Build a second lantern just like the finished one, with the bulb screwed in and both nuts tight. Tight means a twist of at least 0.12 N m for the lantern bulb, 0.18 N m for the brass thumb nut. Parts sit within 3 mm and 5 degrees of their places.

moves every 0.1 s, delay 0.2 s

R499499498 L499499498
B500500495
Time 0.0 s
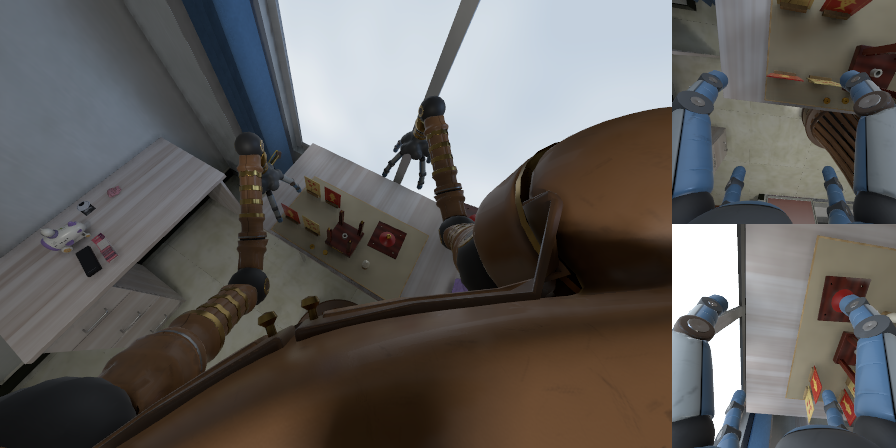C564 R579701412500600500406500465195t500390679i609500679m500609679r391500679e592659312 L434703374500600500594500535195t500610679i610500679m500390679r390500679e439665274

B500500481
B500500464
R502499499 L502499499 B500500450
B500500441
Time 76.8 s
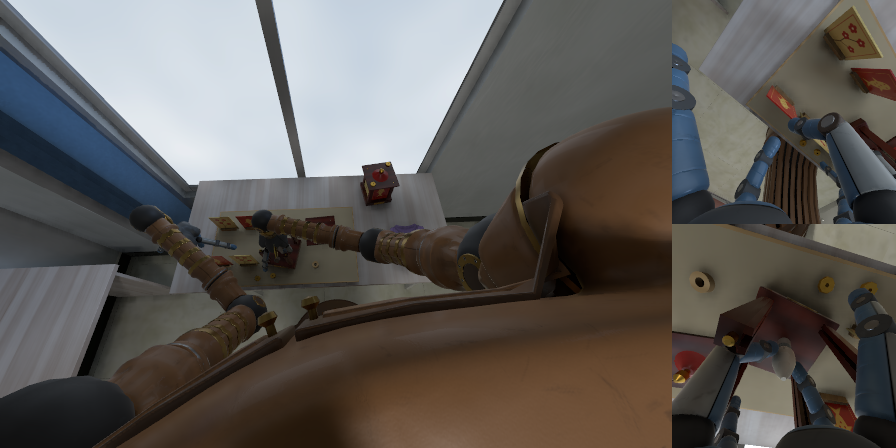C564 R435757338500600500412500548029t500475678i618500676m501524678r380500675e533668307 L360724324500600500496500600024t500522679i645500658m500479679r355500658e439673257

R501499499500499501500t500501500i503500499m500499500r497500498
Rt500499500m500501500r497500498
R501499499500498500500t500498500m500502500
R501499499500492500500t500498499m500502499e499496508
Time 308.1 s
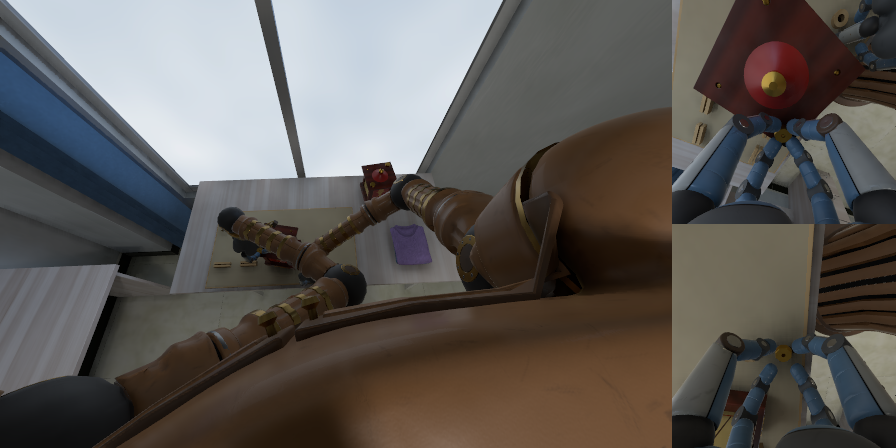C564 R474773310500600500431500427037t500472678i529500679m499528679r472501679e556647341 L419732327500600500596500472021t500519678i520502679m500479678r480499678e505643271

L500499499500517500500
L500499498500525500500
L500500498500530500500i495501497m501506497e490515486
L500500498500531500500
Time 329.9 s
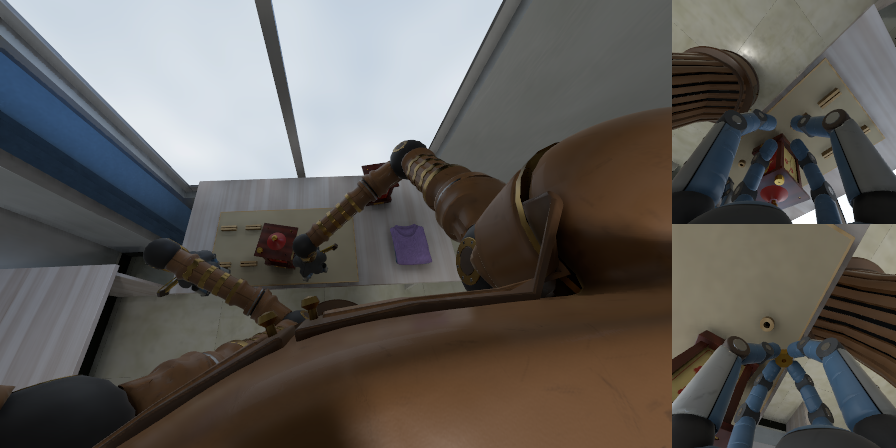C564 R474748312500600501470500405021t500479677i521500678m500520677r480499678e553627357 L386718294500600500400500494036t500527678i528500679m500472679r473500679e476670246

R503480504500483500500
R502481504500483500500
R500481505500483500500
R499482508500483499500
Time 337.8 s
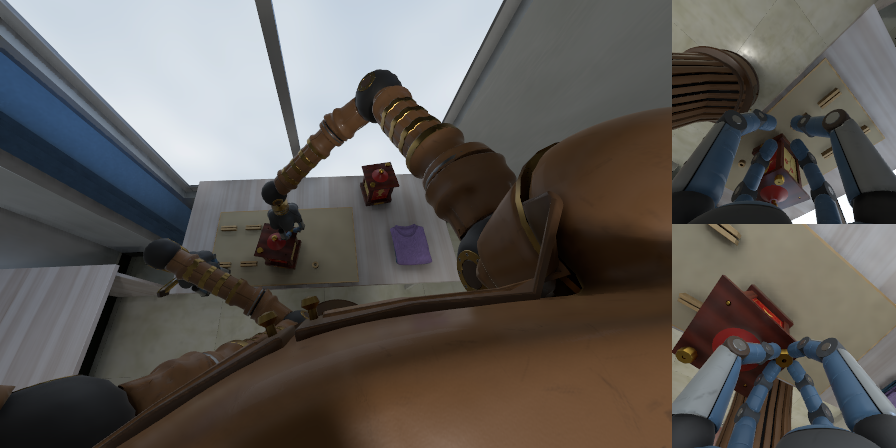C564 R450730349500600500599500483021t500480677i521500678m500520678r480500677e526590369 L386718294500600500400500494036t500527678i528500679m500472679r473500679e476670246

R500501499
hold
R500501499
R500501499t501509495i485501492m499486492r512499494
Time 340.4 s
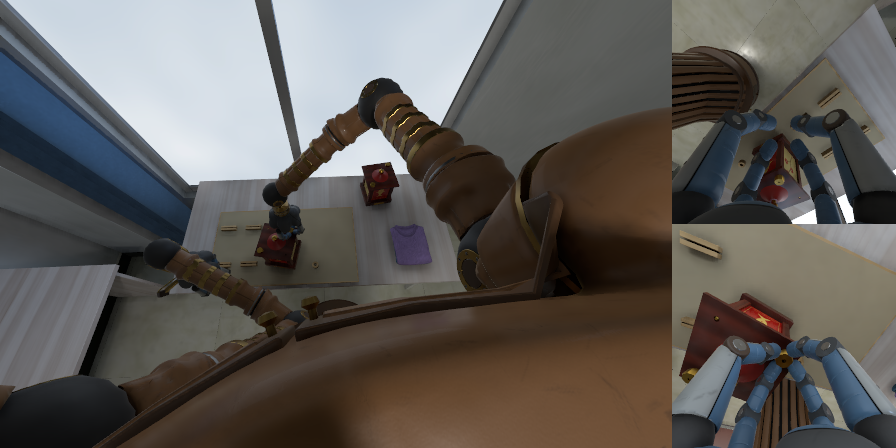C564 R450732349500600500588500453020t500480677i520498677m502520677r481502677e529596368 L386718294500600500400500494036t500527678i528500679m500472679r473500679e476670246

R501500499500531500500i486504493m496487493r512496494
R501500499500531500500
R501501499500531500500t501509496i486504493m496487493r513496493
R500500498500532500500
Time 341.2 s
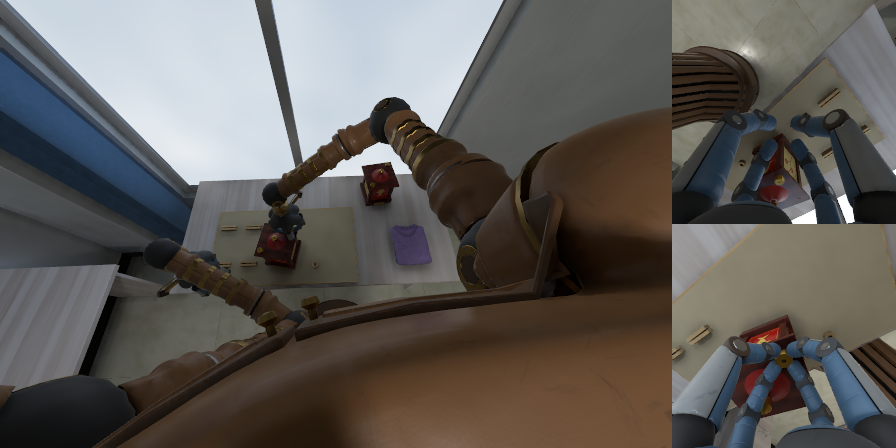C564 R450732349500600500519500402020t500480677i520499677m501519677r480501678e536606367 L386718294500600500400500494036t500527678i528500679m500472679r473500679e476670246

R500500499500532500500
R500500498500531500500
R501500498500531500500
R500500499500532500500
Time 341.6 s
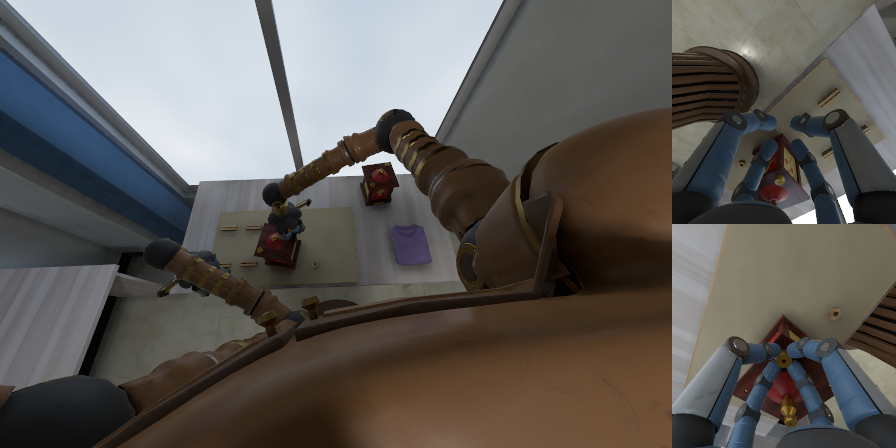C564 R450732350500600500470500405020t500480677i520500677m501520677r480499678e541612365 L386718294500600500400500494036t500527678i528500679m500472679r473500679e476670246

R500500499500532500500t501509495r514498492
R500500499501531500500
R500500499501531500500
R500500499500532500500
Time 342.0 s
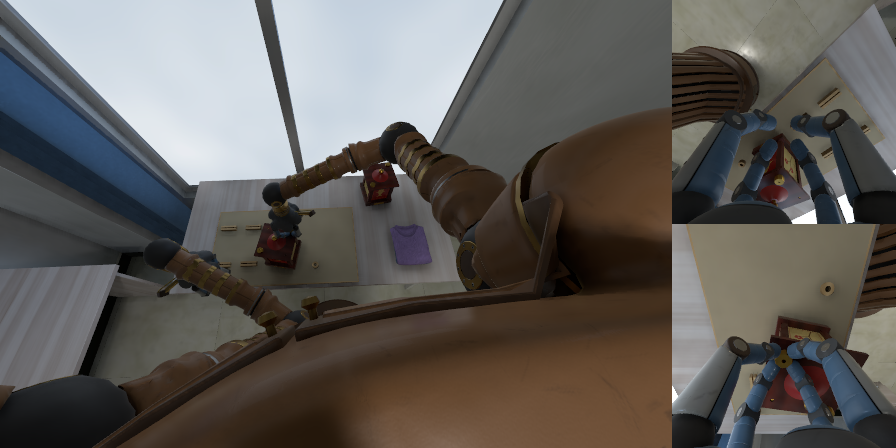C564 R450732350500600499429500430020t500480677i519501677m500520677r480498678e545620361 L386718294500600500400500494036t500527678i528500679m500472679r473500679e476670246

R501500499500532500500t501509495i488501493r514499492
R501500499500532500500
R500501499500532500500
R500500498501532500500
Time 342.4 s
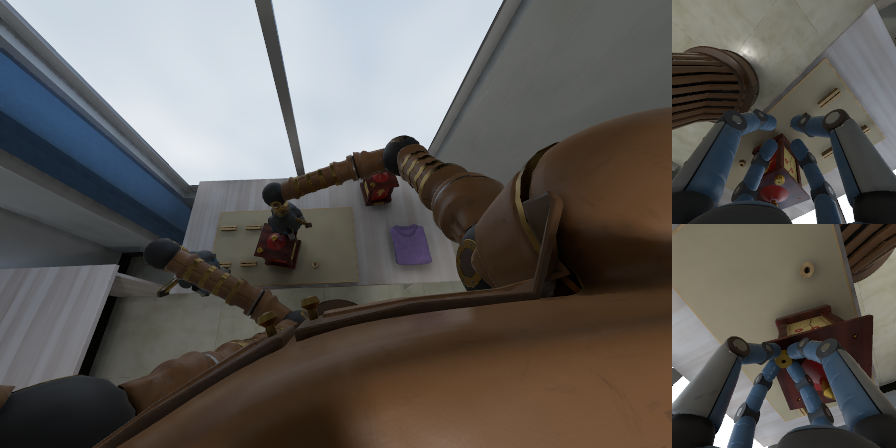C564 R450732350500600500403500477020t500480677i519501677m500520677r480499678e549629356 L386718294500600500400500494036t500527678i528500679m500472679r473500679e476670246

R501500498501532500500
R501500499500531500500
R501500499500531500500i488501494r514500493
R501500498501532500500
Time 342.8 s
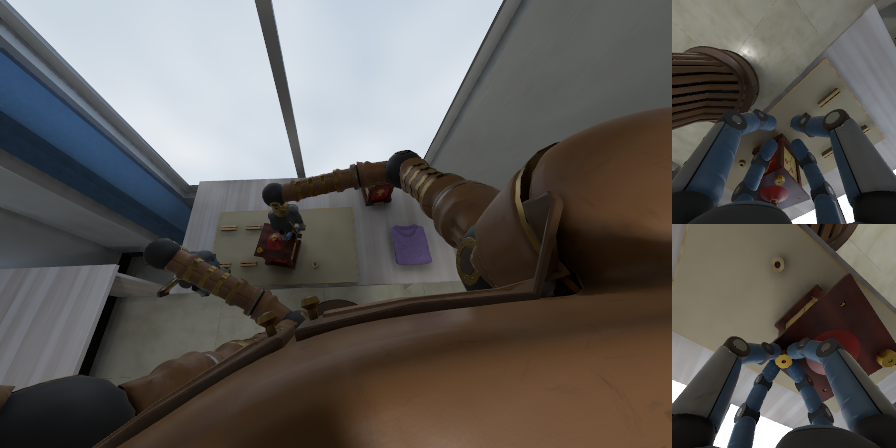C564 R450732350500600500402500521020t500481677i519501677m500520677r480499678e551635352 L386718294500600500400500494036t500527678i528500679m500472679r473500679e476670246

R500500499501533500500
R500500499500532500500
R501500498500531500500
R501501498501532500500
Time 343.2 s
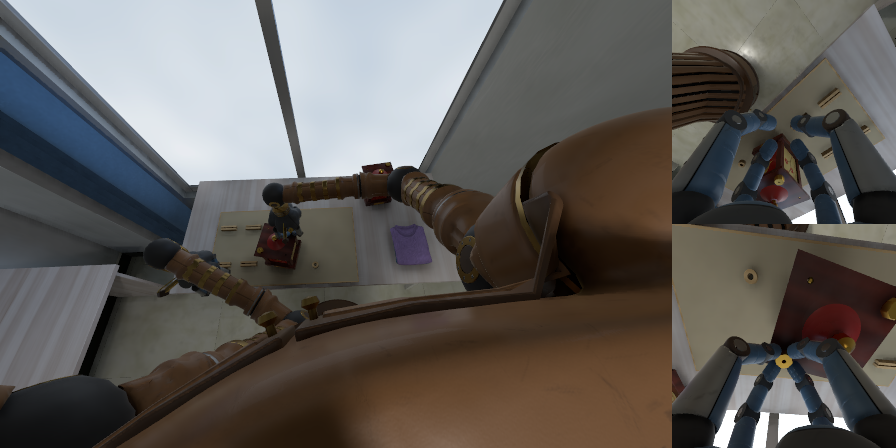C564 R450732350500600500424500565020t500481677i519501677m500520677r480499678e552644345 L386718294500600500400500494036t500527678i528500679m500472679r473500679e476670246

R500500499501532500500
R500500499500531500500
R501500498500531500500
R501500498501532500500
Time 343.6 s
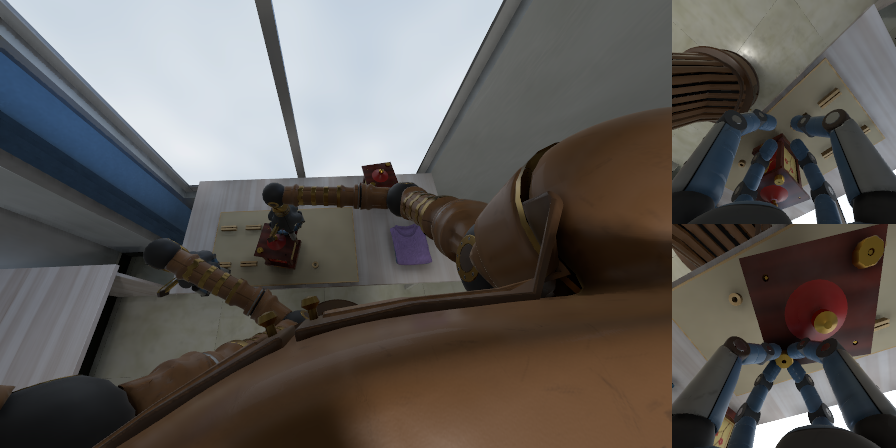C564 R450732350500600500463500593020t500481677i520501677m500520677r480500678e553652336 L386718294500600500400500494036t500527678i528500679m500472679r473500679e476670246

R500500498501532500500
R500500498500531500500m496486493
R500500498500531500500
R500500498501532500500
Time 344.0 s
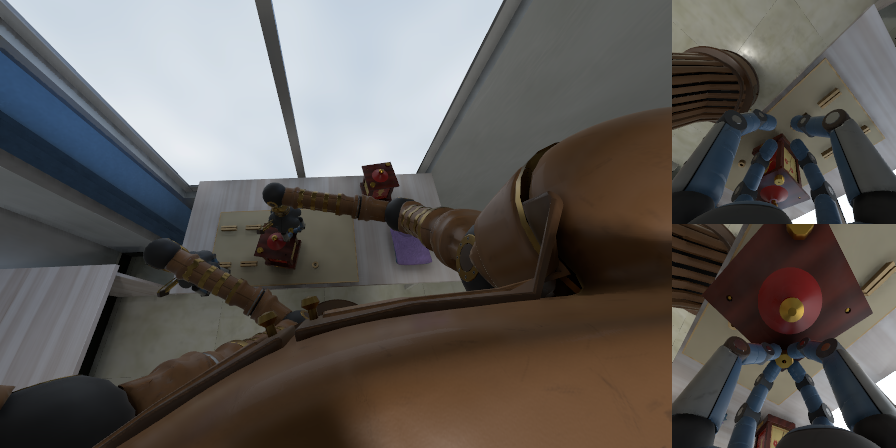C564 R450732350500600500518500598020t500481677i520501677m501520677r481500678e551660325 L386718294500600500400500494036t500527678i528500679m500472679r473500679e476670246

R501500498501532500500
R500500499501532500500
R500500499501532500500
R500500498500531500500
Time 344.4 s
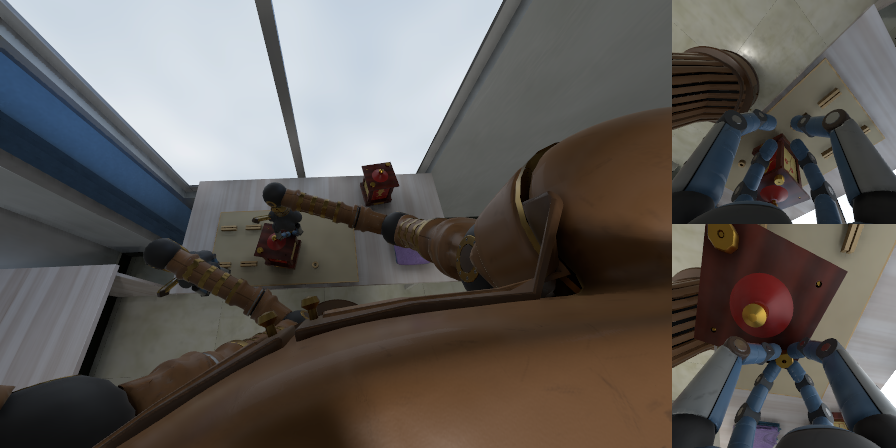C564 R450732350500600500562500578020t500481677i520501677m500520677r481500678e549666316 L386718294500600500400500494036t500527678i528500679m500472679r473500679e476670246

R500500498500531500500
R500500498501531500500
R500500498501530500500
R500500498500528500500
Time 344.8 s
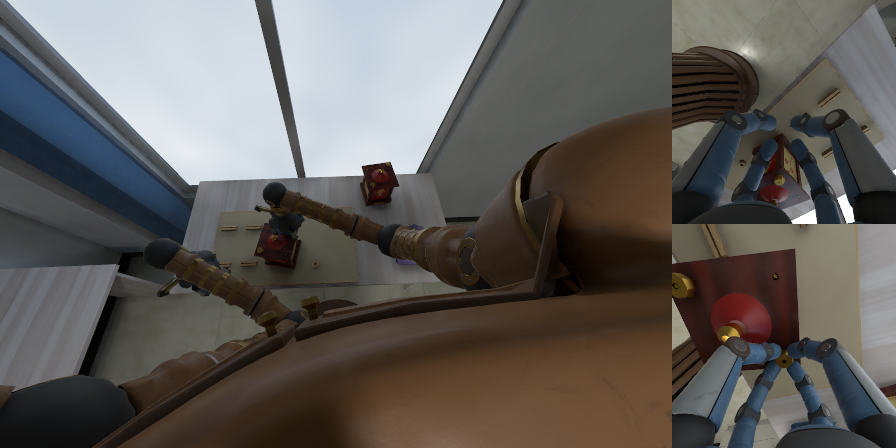C564 R450732350500600500592500540019t500481677i520500677m500520677r481500678e545669308 L386718294500600500400500494036t500527678i528500679m500472679r473500679e476670246

R501500498500526500500
R500499498501523500500
R500500498501520500500
R500500498500512500500
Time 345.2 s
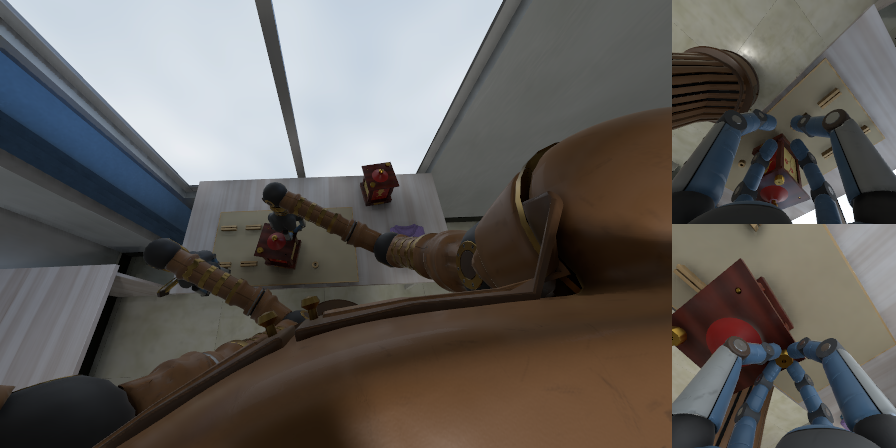C564 R450732350500600500600500498019t500480677i520500677m500519677r481499678e543671303 L386718294500600500400500494036t500527678i528500679m500472679r473500679e476670247

hold
hold
R500499499t500507496i490501495m498490495r511500494
Rt500503499i496500498m499496498r504500498
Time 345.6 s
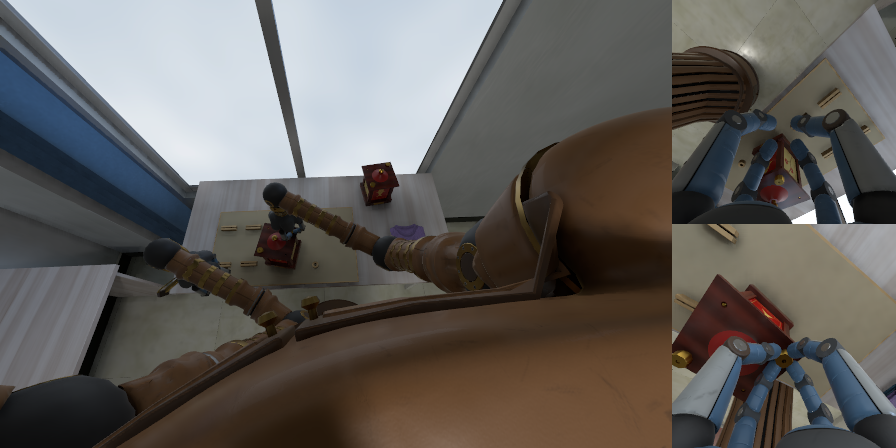C564 R450732350500600500599500483020t500480677i520500677m500519677r481499678e542672302 L386718294500600500400500494036t500527678i528500679m500472679r473500679e476670247

R499499499t500499500i501500500m500501500r499500500
Rt500499500i501500500m500501500r499500500
R500499499t500498500i502500500m500501500r498500500
R500499499500499500500t500498500i502500500m500502500r498500500
R500497499500494500500t500497500i503500500r497500500
R501495499500488500500t500499500m500502500r498500500
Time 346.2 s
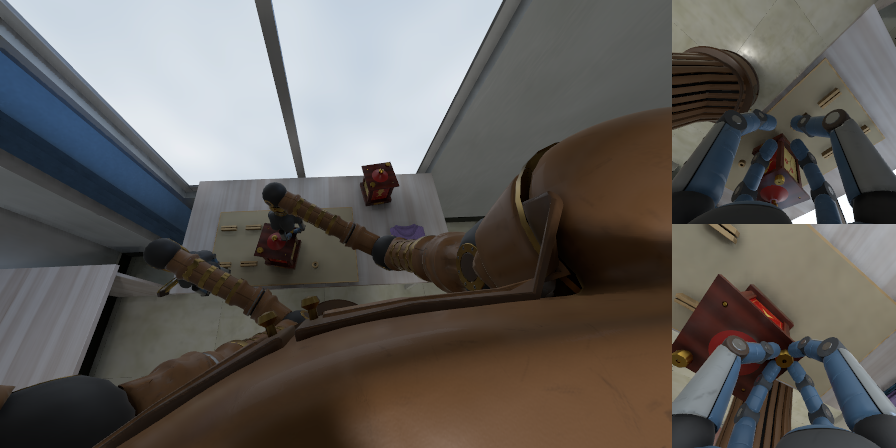C564 R450732350500600500599500484024t500478677i522500678m500522678r478500678e542671302 L386718295500600500400500494036t500527678i528500679m500472679r473500679e476670247

R502495500500478500500i501500500e505496510
R502497500500469500500t500499500i502500500m500502500r497500500e507495514
R502499500500465500500t500497501m500503500
R501500499500463500500i503500501m500503501r497500501e507494515
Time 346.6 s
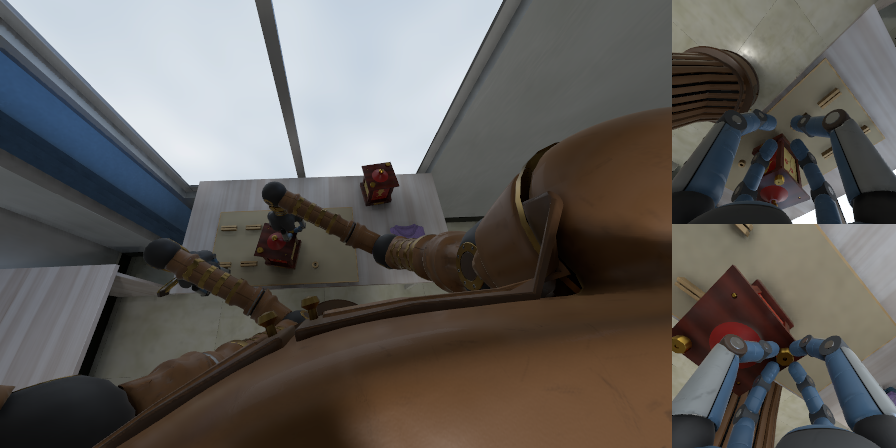C564 R450731350500600500600500510028t500477677i524500678m500524678r476500678e544670306 L386718295501600500400501494036t500527678i528500679m500472679r473500679e476670247

R500499500500460500500t500497501r498500501
R500499499500458500500t500498501m500502501e507490521
R500499499500457500500r499500500
R501499500499455500500e508488525
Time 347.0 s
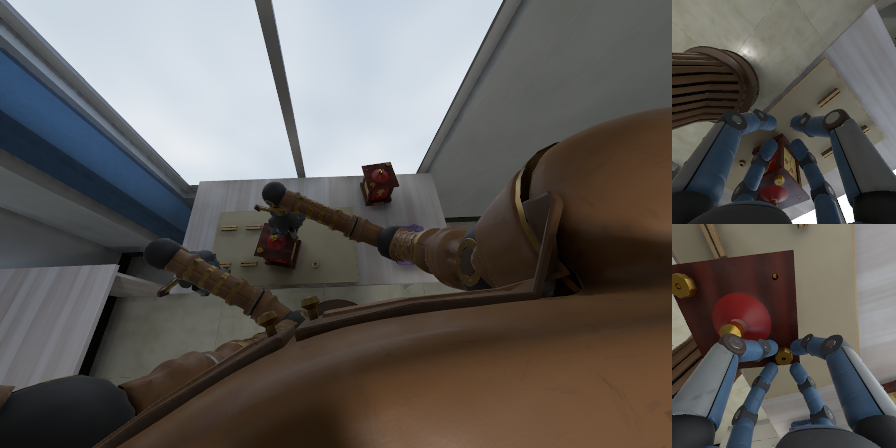C564 R450731350500600501577499564034t500473678i527500678m500527679r473500679e547667312 L386718295500600500400500494036t500527678i528500679m500472679r473500679e476670247

R501500499499454500500
R501500499499453500500e508483528
R501499499499451500500
R501499500499451500500e506478531
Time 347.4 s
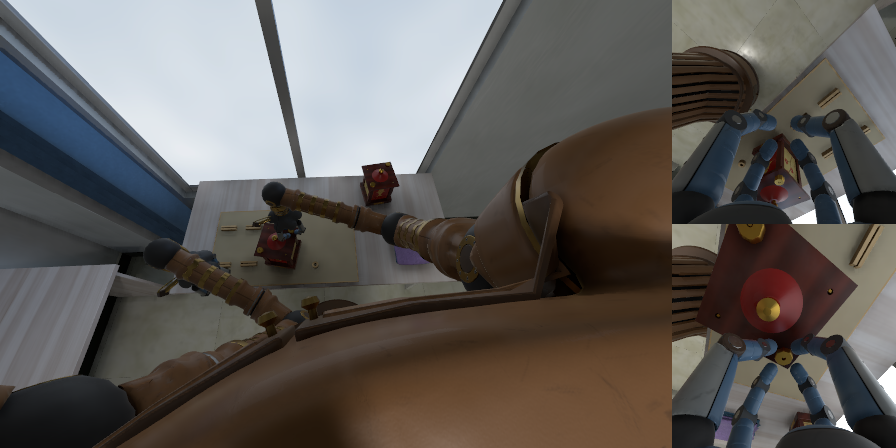C564 R450731349500600501518499598036t500472679i527500679m500528679r473500679e551662323 L386718294500600500400500494036t500527678i528500679m500472679r473500679e476670247

R500499500499450500500
R500498500500449500500
R500498499499449500500e501475530
R500498499499449500500
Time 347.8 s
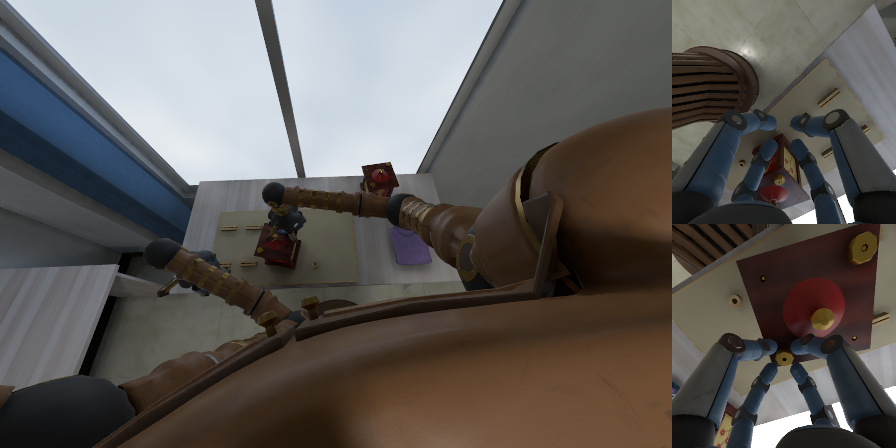C564 R450731350500600501453500588036t500472679i527500679m500528679r473500679e553655333 L386718294500600500400500494036t500527678i528500679m500472679r473500679e476670246

R500499500499448500500e497472527
R500499499499448500500
R500499499500449500500
R500499498500449500500e493473522
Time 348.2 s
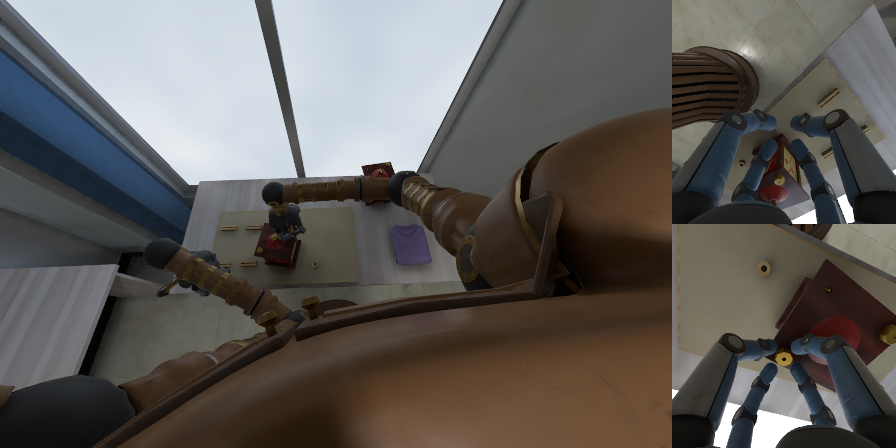C564 R450731350500600500402500518036t500472679i527500679m500528679r473500679e552641347 L386718294500600500400500494036t500527678i528500679m500472679r473500679e476670246

R500499499499449500500
R500499500499450500500
R500499500500451500500e490475516
R501499499500452500500
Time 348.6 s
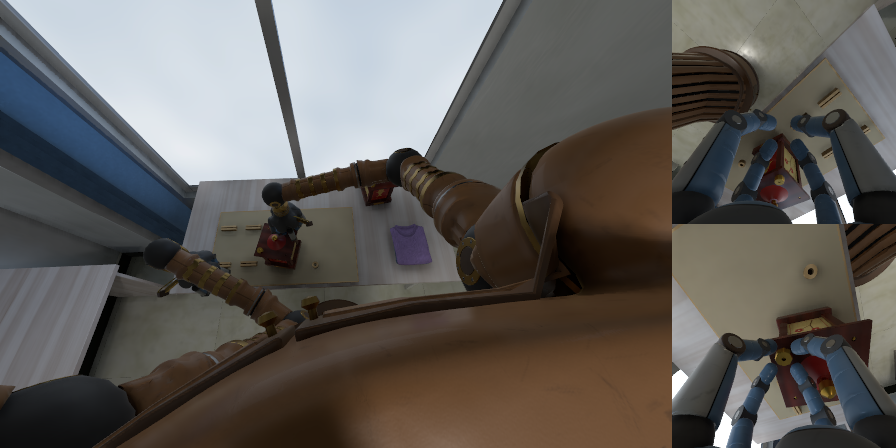C564 R450731350500600500418500443036t500472679i527500679m500528679r473500679e549629356 L386718294500600500400500494036t500527678i528500679m500472679r473500679e476670246

R501499498499454500500
R501499499499455500500e489479511
R500498500500456500500
R500499499500457500500
